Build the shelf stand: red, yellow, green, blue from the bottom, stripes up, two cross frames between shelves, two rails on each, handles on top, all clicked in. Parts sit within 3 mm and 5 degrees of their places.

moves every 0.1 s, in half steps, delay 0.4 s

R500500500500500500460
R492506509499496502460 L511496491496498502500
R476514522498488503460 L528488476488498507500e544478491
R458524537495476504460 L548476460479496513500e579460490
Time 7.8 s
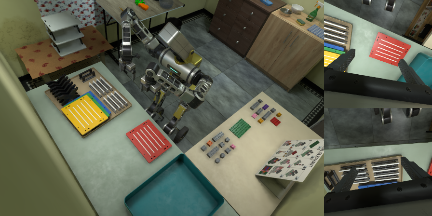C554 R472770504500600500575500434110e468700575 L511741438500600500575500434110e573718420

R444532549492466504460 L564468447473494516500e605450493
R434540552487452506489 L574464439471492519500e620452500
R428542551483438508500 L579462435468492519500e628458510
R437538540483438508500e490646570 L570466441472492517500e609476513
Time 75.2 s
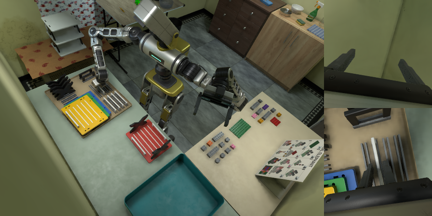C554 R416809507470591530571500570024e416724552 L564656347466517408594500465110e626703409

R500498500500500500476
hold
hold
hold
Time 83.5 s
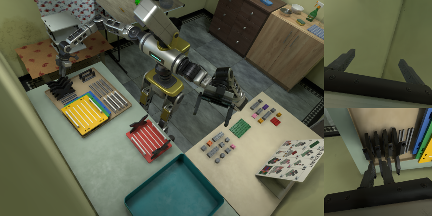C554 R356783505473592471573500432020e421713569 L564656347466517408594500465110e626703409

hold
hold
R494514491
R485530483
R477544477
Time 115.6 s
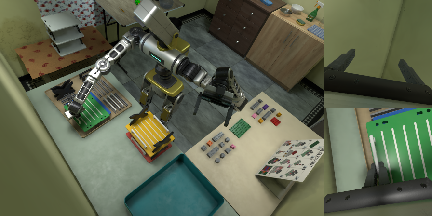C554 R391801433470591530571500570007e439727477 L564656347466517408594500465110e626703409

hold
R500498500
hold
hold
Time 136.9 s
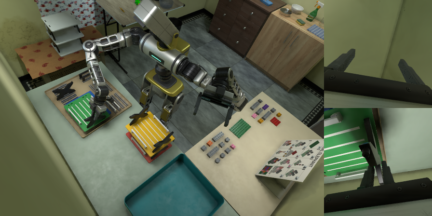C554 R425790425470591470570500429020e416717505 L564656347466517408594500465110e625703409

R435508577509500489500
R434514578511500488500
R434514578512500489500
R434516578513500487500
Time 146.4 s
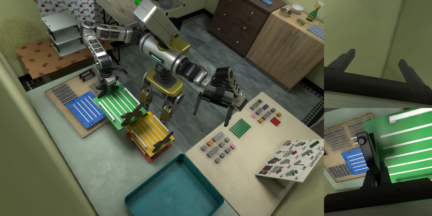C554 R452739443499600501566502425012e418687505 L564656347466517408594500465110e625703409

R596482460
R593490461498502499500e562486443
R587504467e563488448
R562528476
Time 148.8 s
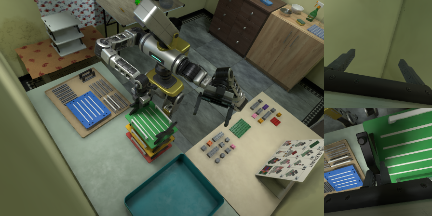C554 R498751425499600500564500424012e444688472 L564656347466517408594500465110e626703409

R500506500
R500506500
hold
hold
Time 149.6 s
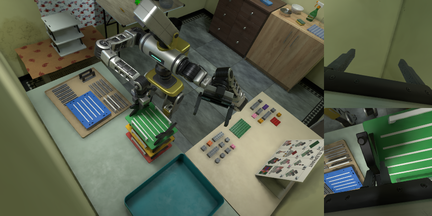C554 R498754425500600500565499424012e443690471 L564656347466517408594500465110e626703409

R500496500
R500476500
R500450500
R499424502e502460511
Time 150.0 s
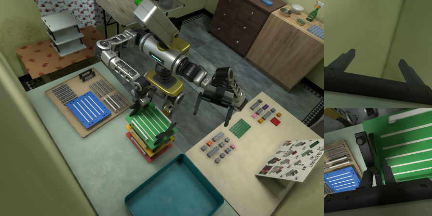C554 R498755425500600500565500424024e444690471 L564656347466517408594500465110e626703409

R493412507e499450519
R472426527501500498500
R451456549502500497500
R434496564503498495500
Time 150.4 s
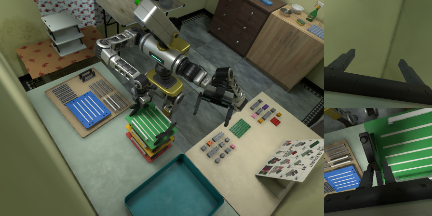C554 R498749425500600500565500424024e444688472 L564656347466517408594500465110e626703409

R429528571505498496500
R429542571505500496500
R429544571505500496500
R431544572506498494500e443528582
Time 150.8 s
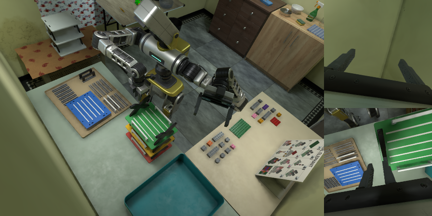C554 R493735430501600501565500424024e439680479 L564656347466517408594500465110e626704409

R431542572506498494500
R431542572507498493500
R431542572507498493500
R431542572507498493500
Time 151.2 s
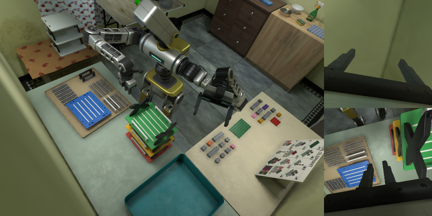C554 R477742445504600503565500424024e424686494 L564656347465517408594500465110e626704409

R430542573510498492500
R430542573510498492500
R431542572508498491500e497524594
R431542572508498491500e505518587
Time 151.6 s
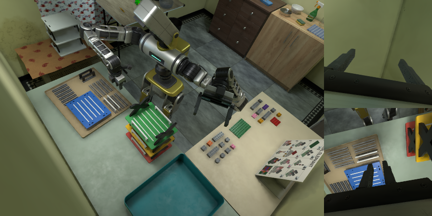C554 R462751461510599507566499425024e414694514 L564656347466517408594500465110e626703409

R431540572510498492500
R431540572510498492500
R431542572507498493500
R431542572507498493500
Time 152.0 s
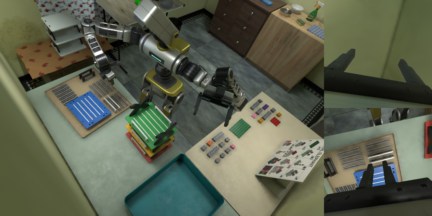C554 R446761478517598514568499426024e411701540 L564656347466517408594500465110e626704409

R431540572509498494500
R431540572508500496500
R431542572506500494500
R429542571506498494500
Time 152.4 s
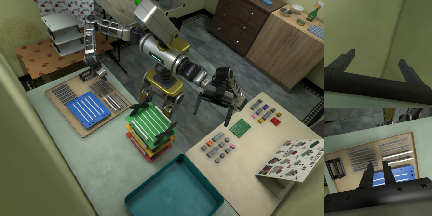C554 R433769491522596520569499427024e414705552 L564656347466517408594500465110e625703409

R429542571505498496500
R429542571504498498500
R430542569504498498500
R434542567504500498500e498504499
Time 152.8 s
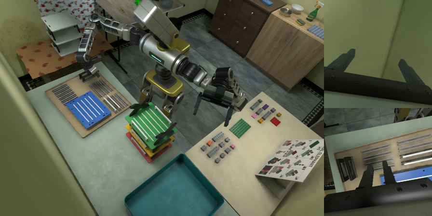C554 R418778507527593525569499427024e417708561 L564656347466517408594500465110e625703409

R441542559504500498500e493502488
R457542539
R478542519
R494528506
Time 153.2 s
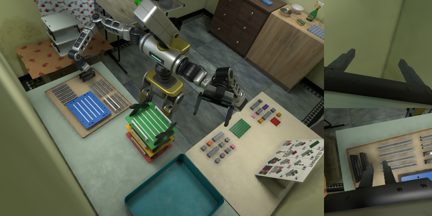C554 R401788524530591528570500428024e419709565 L564656347466517408594500465110e626703409

hold
hold
hold
R502516501
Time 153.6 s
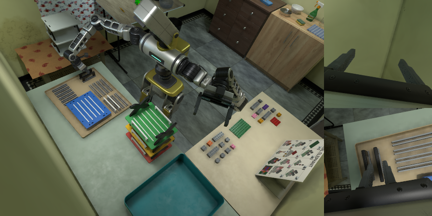C554 R393796531531590529570500428024e418710562 L564656347466517408594500465110e626703409

R505536503
R507546504
R506546506
R504540505
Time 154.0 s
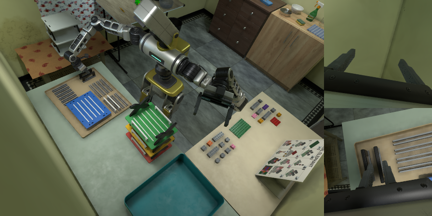C554 R393797531530591529570500428024e418711562 L564656347466517408594500465110e626703409

R504532505
R502518501
hold
hold
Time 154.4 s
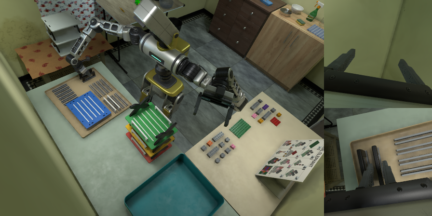C554 R394806532530591530570500428024e417713559 L564656347466517408594500465110e626703409

R500500500500500500476
hold
hold
hold
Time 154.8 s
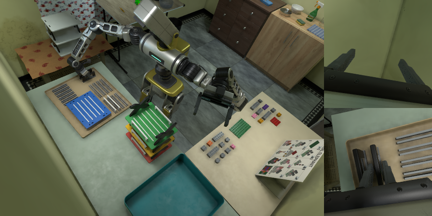C554 R395810533530591530570500428024e416715558 L564656347466517408594500465110e626703409

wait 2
R500478500
R500452500
R500424500
R503412495
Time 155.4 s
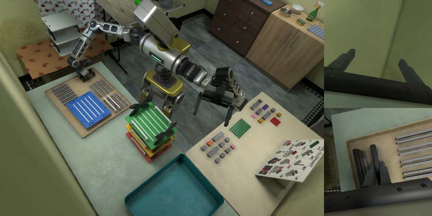C554 R395810533530591530570500428011e416715558 L564656347466517408594500465110e626703409

R513426466
R524452435
R531478410e478494454
R534496402
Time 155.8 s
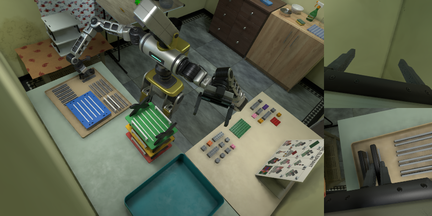C554 R395801533530591529570500428011e418712562 L564656347466517408594500465110e626703409

R535504401
R538508400
R536506399
R536506399
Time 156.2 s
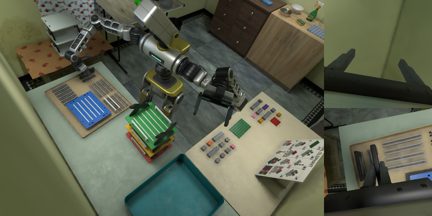C554 R399790521530591530570500428011e417710560 L564656347466517408594500465110e626703409

R538506400
R538506400e495506413
R535506401
R535504401
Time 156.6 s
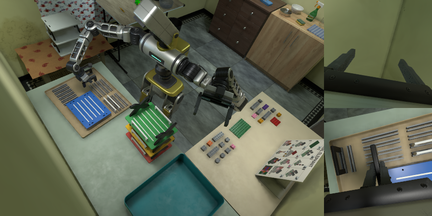C554 R407791499530591530570500428011e412711545 L564656347466517408594500465110e625703409

R538504400
R538506400
R536506399
R535506401e537512405
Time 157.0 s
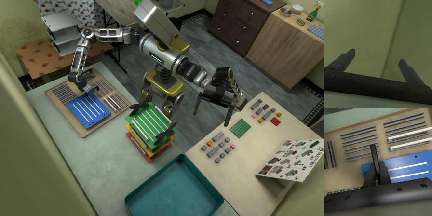C554 R415792478530590530570500428011e411713526 L564656347466517408594500465110e625704409

R535506403
R531506410
R525514433
R516518458
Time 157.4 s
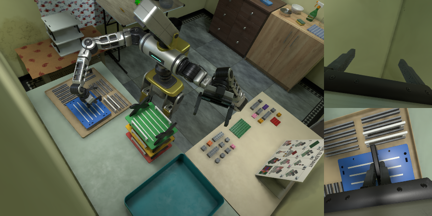C554 R423793456531590530570500428011e416717506 L564656347466517408594500465110e625703409

R506514480
hold
R500502500
hold
